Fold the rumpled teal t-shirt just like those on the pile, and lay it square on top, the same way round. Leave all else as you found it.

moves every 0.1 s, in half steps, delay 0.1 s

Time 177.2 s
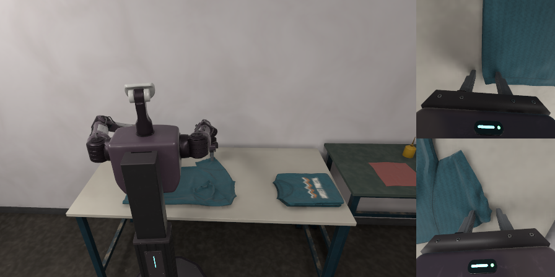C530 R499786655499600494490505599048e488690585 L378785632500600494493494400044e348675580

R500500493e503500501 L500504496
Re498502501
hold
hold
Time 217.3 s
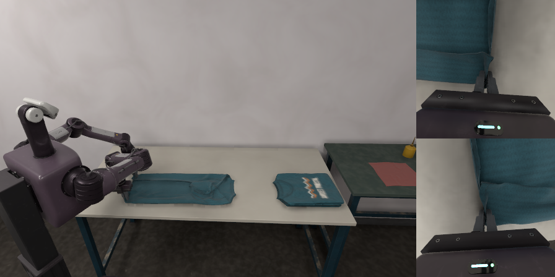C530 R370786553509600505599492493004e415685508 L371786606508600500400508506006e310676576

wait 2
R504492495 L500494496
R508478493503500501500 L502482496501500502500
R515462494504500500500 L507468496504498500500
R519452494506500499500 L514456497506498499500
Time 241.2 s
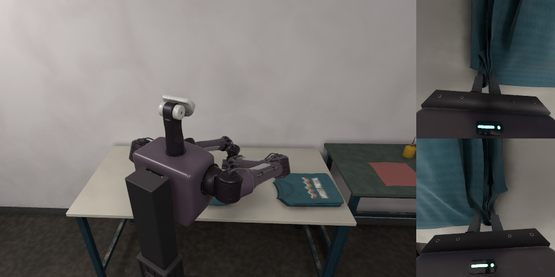C530 R520785542485599506599515493017e571682486 L525785599487599508401486506010e468698553

R501508497499500498492 L497504495500500500495
R502506496499500498493
R505506497499500498494
R504508495499500498495 L497504495
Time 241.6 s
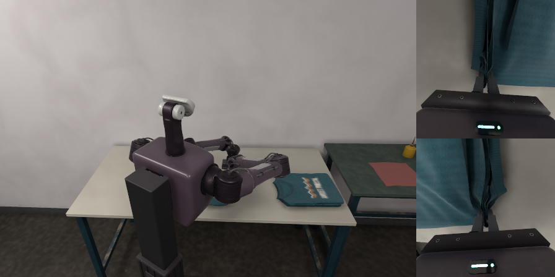C530 R519785542486599506599515493008e570682486 L525785599487599508401486506008e468698553

R502506496
hold
L497504495
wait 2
R502506496
R501502495501502497500 L497500495501498497500
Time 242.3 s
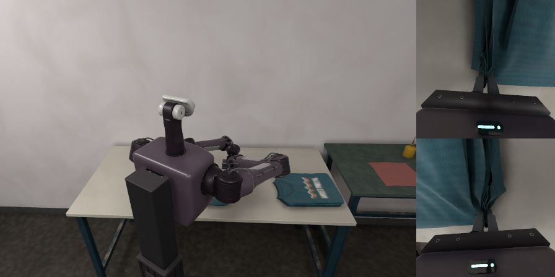C530 R520784542486599506599515494007e571682486 L525785599487599508401486506008e468698553

R501494495501502495500 L497492495
R501482495501500495500 L495480496501500495500
R499470494502500492500 L495466496502500492500
R497464495506500490500 L494460494503500489500
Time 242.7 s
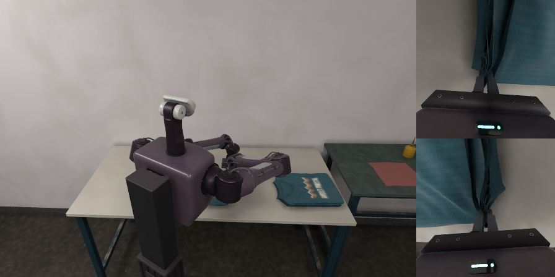C530 R520782542489599508599511493007e571680486 L525782599489599509401489505007e466700554

R495460496506500490500 L494454494503500489500
R498462497504502491500 L493458495502500492500
R498468497502502492500 L497466495503502494500
R498474497503500494500 L502470492503502494500e496530484
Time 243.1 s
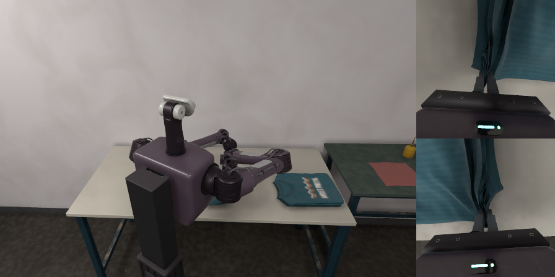C530 R520774541497599511600504493007e571676486 L524773598497599512400496505007e459704557

R497476499503500494500 L497472495501500495500e502548467
R498476497501500495500 L492478498501500497500e505542465
R496482498501500495500 L493484500501500497500e503524477
hold
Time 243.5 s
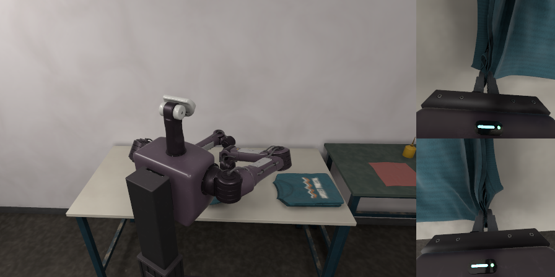C530 R519768541501599513600500493007e571672488 L524767598501599513400500505007e459713550

R499498498
hold
L498496497
hold
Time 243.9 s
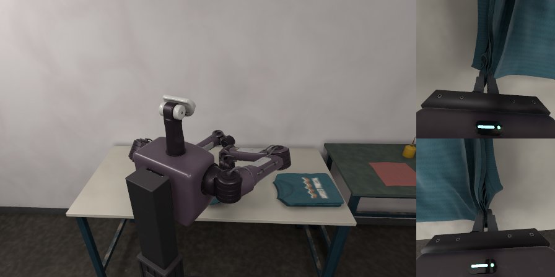C530 R519768541502599513600499493007e570672488 L524767598501599513400500505007e459713550

hold
R503490498502500499500 L501490495502498496500
R510480497502500496500 L509480495507498492500e497514490
R519468496505500493500e507474492 L518468495509500488500e497520483
R523460496507500492500e507470489 L524460493510500485500e496520481
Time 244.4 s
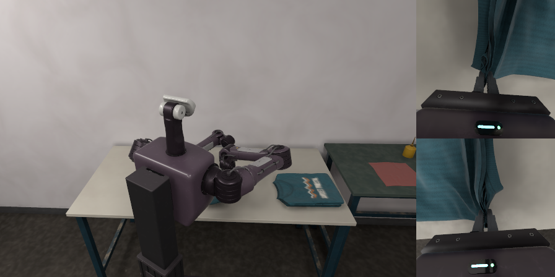C530 R521765541504599515600497493007e571669487 L526765598505599516400504504007e459716547

R526458497507500492500e510472485 L527456494511498482500e494518485
R526458497507500492500 L527456494511498482500e490518487
R527456499506500490500 L525456495511500482500e488516491
R524458498506500490500e503464489 L523458496511500482500e486514496
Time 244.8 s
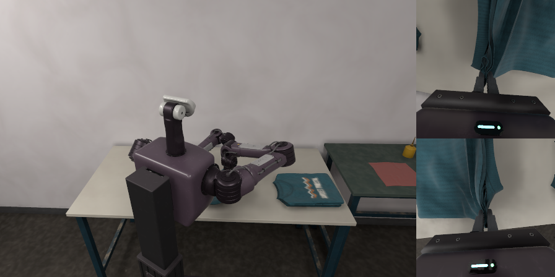C530 R526757541509598519599492493007e573664484 L531757598516596523401515504007e458720544

R519466496505500493500e501462490 L517466497508498486500e487510501
R514474497503500494500e500470491 L512474498506498490500e489504504
R508486498e501484495 L505486497503500494500
Re498496501
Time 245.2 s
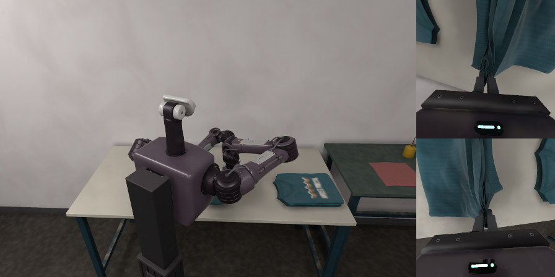C530 R531750540515596523599486493007e574657481 L536750597525592529403525505007e456723542

L499498498
hold
hold
hold
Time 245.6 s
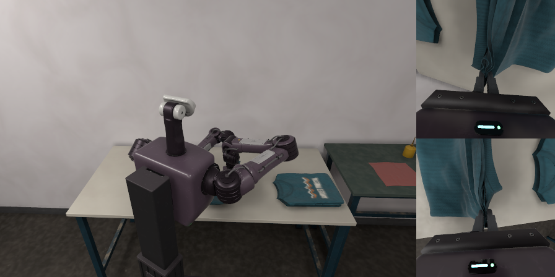C530 R532749540515596523599486493007e574656481 L536749597526592529404526505007e456723542

hold
L501498497
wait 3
L497498499502500499500
Le496486521
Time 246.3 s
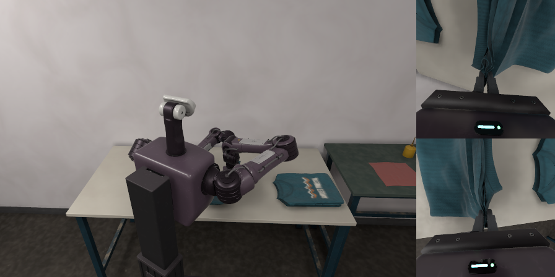C530 R531750540515596523599486493007e574656481 L537749597526592529404526505007e455723542

Le497476532
L497496499e494470538
Le491468540
Le489470536
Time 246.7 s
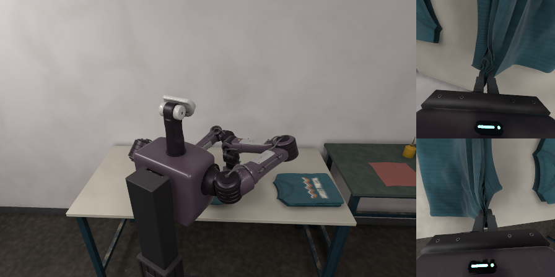C530 R532749540515596523599486493007e574656481 L537749597527592530404526505007e454718549

hold
hold
hold
hold
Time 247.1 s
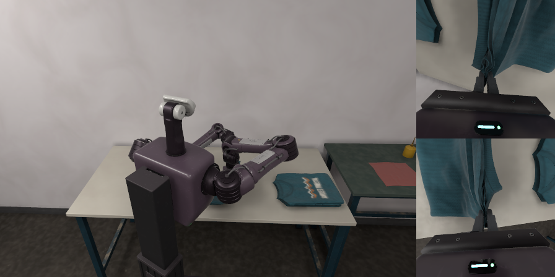C530 R531749540515596523599486493007e574656481 L537749597526592530404526505007e453716551

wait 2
R502486499 L501486497
R506474499501500497500 L507472496501500497500e521498488
R514460497502498496500 L513458495500500496500e534502471
R519450496504498495500e501460481 L514452492500500496500e538498469
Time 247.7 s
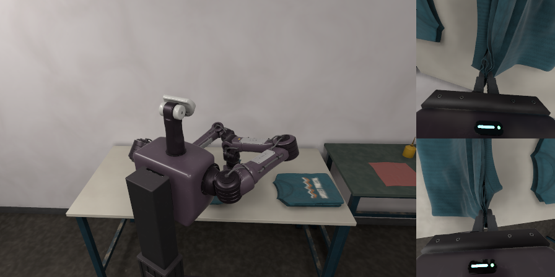C530 R533746540516596523599485493007e574653479 L538746597528591530404527505007e458716548

R521446497503500494500e495446482 L517448493502500496500e535490480
R520448498501500495500e489444481 L518448495502500496500e532486487
R520448498501500495500e492448477 L519448496502500496500e526484490
R520448495501500495500e495458475 L520448498501500495500e520482495
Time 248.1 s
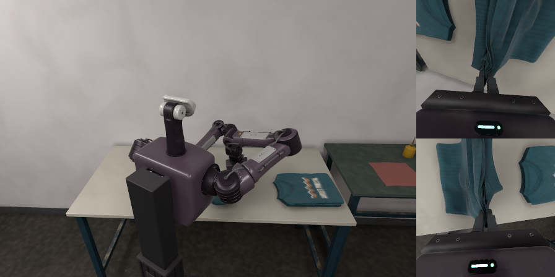C530 R538735540520595525598482493007e573641474 L542735597530590530405530505007e466714542

R522450494501500495500e494460473 L521448497501498495500e516482500
R525450495501500495500e492458470 L522448494502498496500e514482501
R525450495501500495500e495466471 L524448493501500495500
R526450492501500495500e499476470 L524448493503500494500
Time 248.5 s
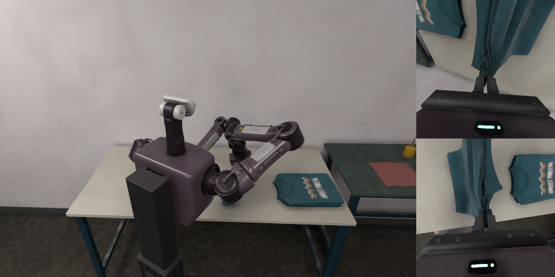C530 R542725539523594527597479493007e572634469 L547726596532589531406533505007e470711541

R525452495503500494500e495472471 L524450493503500494500
R526452497503498494500e489466469 L525448495502500492500
R526450497501498495500e492474470 L526450497501500490500
R528450496501500495500e496482472 L527450494501500490500
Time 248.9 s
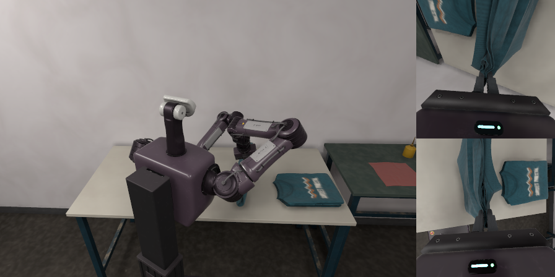C530 R550713538526592529596474494007e570626460 L554714595537587532408538505006e474704542

R528452493501500495500e491478473 L527452491501498490500
R528454493503500494500e488472470 L526452490501498490500
R528454493503500494500e490480471 L526452490501500490500
R529454490500500493500e497490474 L527452491501500490500
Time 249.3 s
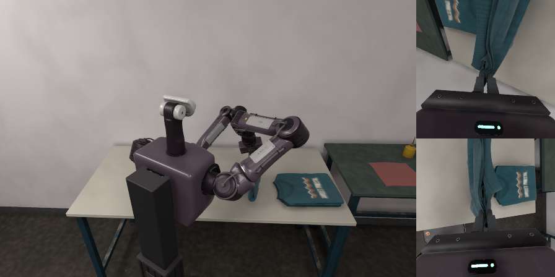C530 R556704537529591530596471493007e569622454 L561705594542585533410543504006e475699543

R532454491501500495500e499494475 L528454493501500490500
R530458492501500495500 L527456494502500492500
R524466493501500495500 L520464495500500493500
R516474496 L513476495
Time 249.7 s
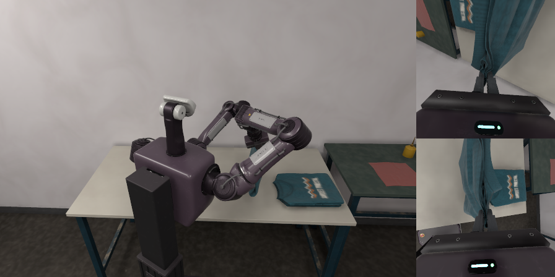C530 R564694535533589531594467493007e568620446 L568694592548581534413549505006e478691545

R507486496501500497500 L505486497501500497500
R499494498
hold
hold
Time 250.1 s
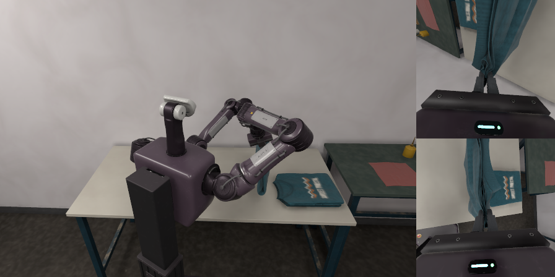C530 R566692535534589532594466493007e569620445 L570692592549581534414550505006e478690546

hold
hold
hold
hold
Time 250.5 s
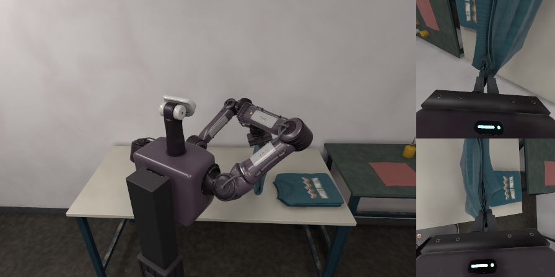C530 R566692535534588532594466493007e569620445 L570692592549581534414550505006e478690546

hold
hold
hold
hold
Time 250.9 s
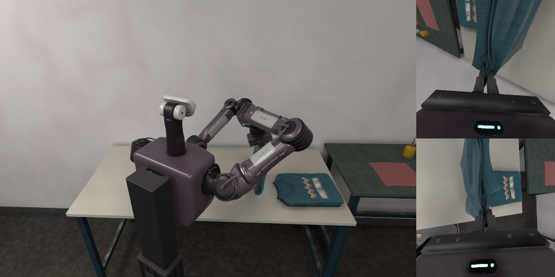C530 R566692535534588532594466493007e569620445 L570692592549581534414550505006e478690546

hold
hold
hold
hold
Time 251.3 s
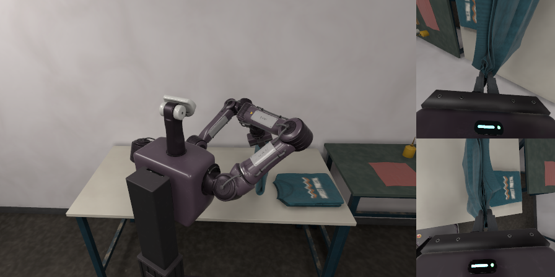C530 R566692535534588532594466493007e569620445 L570692592549581534414550505006e478690546

hold
hold
hold
hold
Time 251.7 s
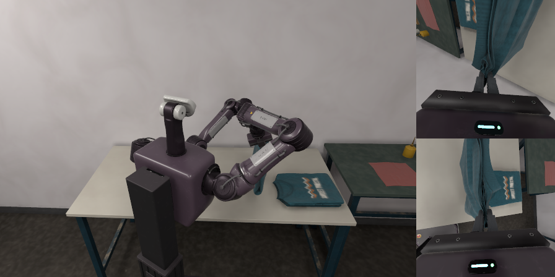C530 R566692535534588532594466493007e569620445 L570692592549581534414550505006e478690546

hold
hold
hold
hold
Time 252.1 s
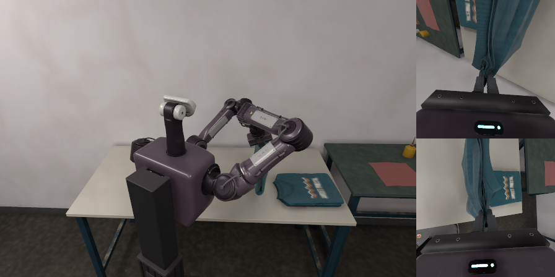C530 R566692535534588532594466493007e569620445 L570692592549581534414550505006e478690546

hold
hold
hold
hold
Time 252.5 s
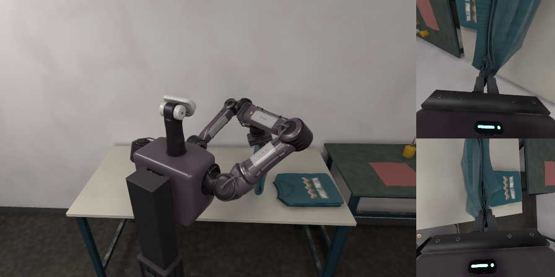C530 R566692535534588532594466493007e569620445 L570692592549581534414550505006e478690546

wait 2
Le495480515
L496498498e492468523
Le491466524
hold
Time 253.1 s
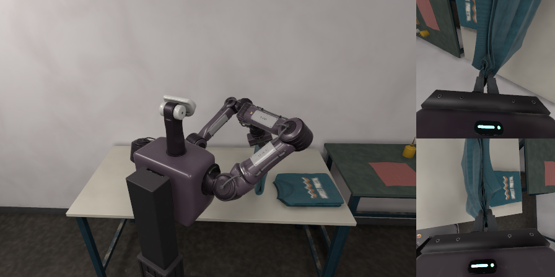C530 R566692535534588532594466493007e569620445 L570692592549580534414550505006e477687548

hold
hold
hold
B501498500
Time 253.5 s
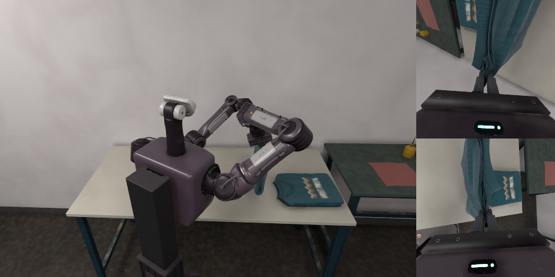C530 R566692535534588532594466493007e569620445 L570692592549581534414550505006e477685549

B505493500
B510485500
B514478500
B519471500
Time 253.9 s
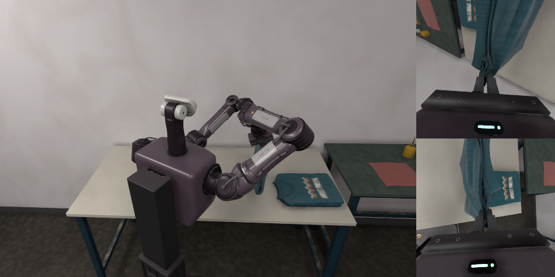C530 R569691535535588532594466493007e576620445 L574692592549580534414551505006e483685549

B523465500
B527459500
B530454500
B533450500
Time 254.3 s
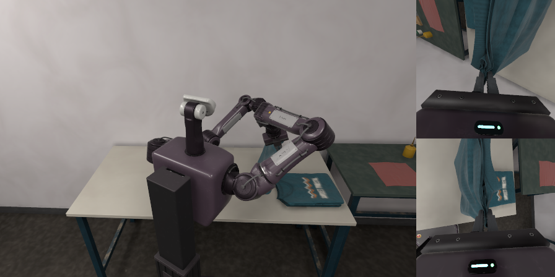C530 R590692535534588532594466493007e597620445 L595692592549581534414550505006e505685549

B534447500
B536445500
B538443501
B538442501
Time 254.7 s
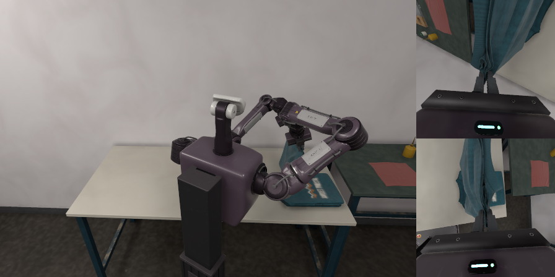C530 R619692534534588532594466493007e626620445 L623692592549581534414550505006e534685548

B537443500
B536444500
B535446500
B534449500
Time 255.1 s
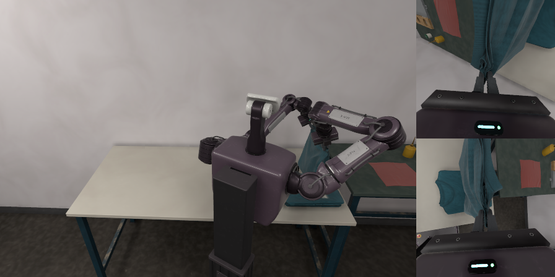C530 R649692534534589532594466493007e655620444 L654692591549581534414550505006e563685548

B531453500
B528457500
B524463500
B520470500
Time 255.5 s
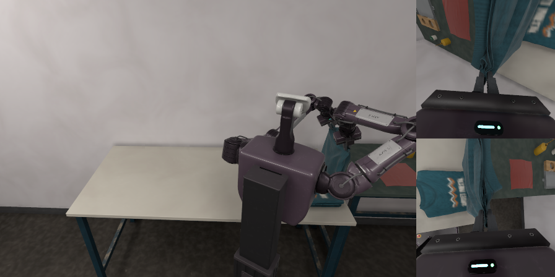C530 R671692534534589532594466493007e674620444 L675692591549581534414550505006e582685548

B516476500
B511483500
L492496498 B506490501
hold
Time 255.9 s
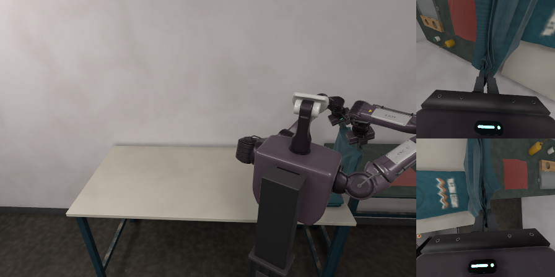C530 R685692534534589532594466493007e688619444 L689692591549581534414550505006e596685548

hold
hold
hold
hold
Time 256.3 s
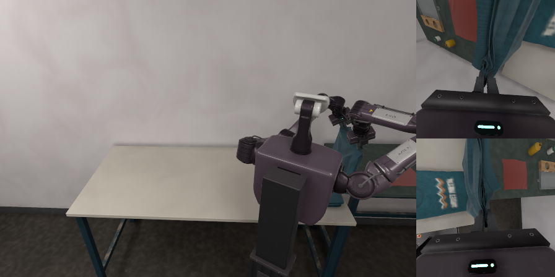C530 R684691534534588532594466494007e688620444 L688692591549580534414550504006e596685548

hold
hold
hold
hold
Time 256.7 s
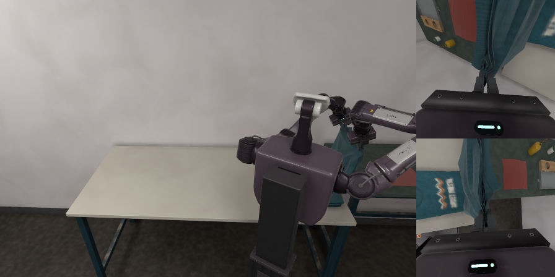C530 R685692534534589532594466493007e688620444 L689692591549581534414550505006e596685548

hold
hold
hold
hold
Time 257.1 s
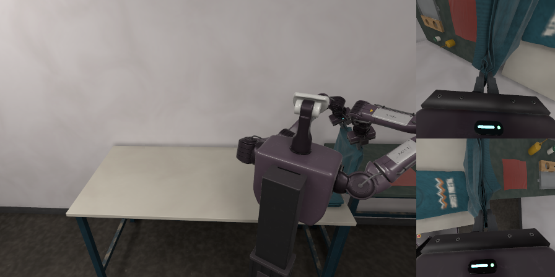C530 R685692534534588532594466494007e688620444 L689692591549581534414550505006e596685548

hold
hold
hold
hold
